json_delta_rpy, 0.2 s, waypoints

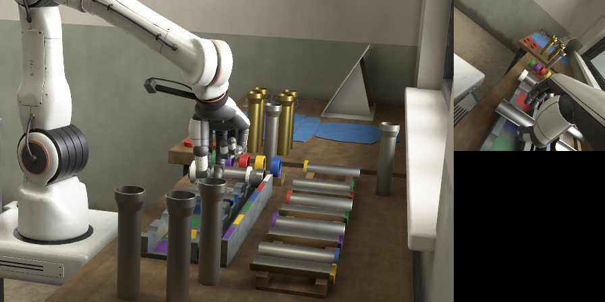R 388 51 76, 0 0 -100, -1 100 0, 56, tips 21 28 177, 34 105 178, 9 105 178, -14 57 93, -30 55 85. Camera 750 -1450 495, -20 95 -23, 97 22 5

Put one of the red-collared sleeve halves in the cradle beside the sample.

{"arm": {"position": {"x": -0.2, "y": -0.9, "z": 4.1}, "rotation": {"roll": 0.0, "pitch": 0.2, "yaw": 0.0}, "thumb": {"thumb_x": 0.2, "thumb_y": 0.1, "thumb_z": 0.0}, "index": {"index_x": 0.0, "index_y": -0.1, "index_z": 0.0}, "middle": {"middle_x": 0.0, "middle_y": -0.1, "middle_z": 0.0}, "ring": {"ring_x": 0.0, "ring_y": -0.2, "ring_z": 1.0}, "little": {"little_x": 0.6, "little_y": -0.1, "little_z": -0.8}}}
